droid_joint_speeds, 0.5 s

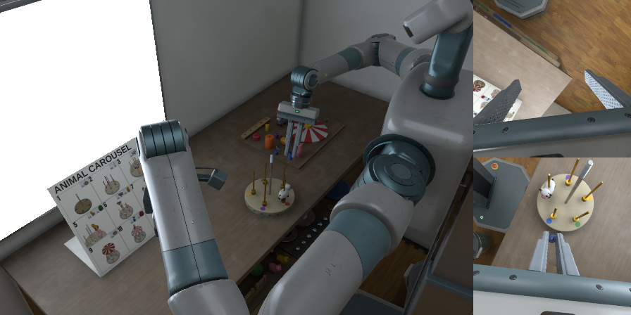R joints 61 59 -76 128 -99 73 -31, 442 -206 894, -4 34 -94, 99 12 0, 15. L joints 106 86 -79 125 107 -111 75, 384 481 1154, 0 0 -100, -55 83 0, 128. Torso joints 746. Base. Camera 19 877 1818, 39 -67 -63, -86 -50 -1

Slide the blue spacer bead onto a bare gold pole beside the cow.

[0.08, -0.22, 0.01, 0.04, 0.01, 0.13, 0.12, 0.94, 0.00, 0.00, 0.00, 0.00, 0.00, 0.00, 0.00, 0.00, 0.000, 0.000, 0.000, 0.000]
